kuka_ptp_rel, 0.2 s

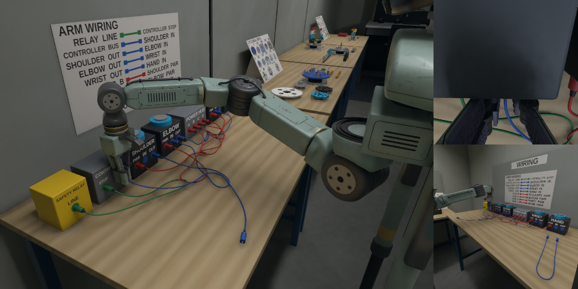R joints 25 106 -93 72 106 -92 46, 826 125 56, 0 1 -100, 2 -100 -1, 12. Torso joints 617. Base. Camera 236 650 547, 42 -78 -46, -88 -47 0

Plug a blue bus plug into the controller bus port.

PTP_REL {A1 -0.12, A2 0.09, A3 -0.15, A4 0.09, A5 -0.20, A6 -0.07, A7 -0.01}
GRIP(30.4)
